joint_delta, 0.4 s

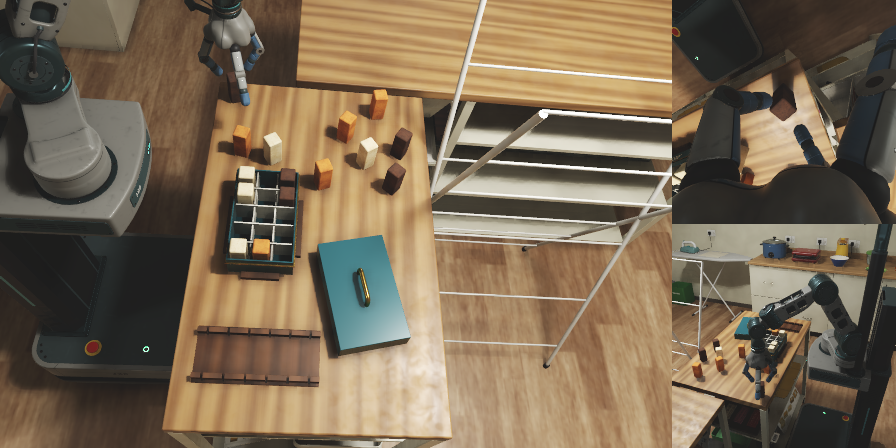R joints -116 88 24 103 0 53 9, 335 331 105, 0 0 -100, 95 32 0, 49, tips 0 -34 157, 125 0 138, 0 34 158, -124 0 138. Torso joints 594. Base. Camera 492 -594 1011, 9 49 -87, 100 0 10

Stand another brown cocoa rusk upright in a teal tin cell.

R503501529517500454493501t500500500i500500500m500500500r500500500 B500500500
